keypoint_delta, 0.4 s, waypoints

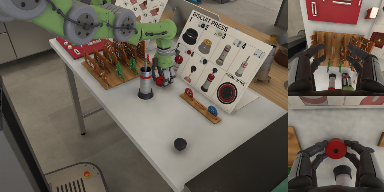R 84 720 955, 0 100 0, 59 0 -81, 38, tips 19 -27 145, 18 27 146, -18 28 146, -18 -28 146. L -197 551 1168, 0 100 0, 78 0 62, 57, tips 19 37 147, 18 -36 146, -18 -36 147, -18 37 146. Base. Camera 735, 0 65 76, 100 0 0

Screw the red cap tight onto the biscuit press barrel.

R497463498508501488494501513t499527489i500462482m500461482r500539482 L500500500496500497504500503t500500499i500500500m500500500r500500500 B500500500
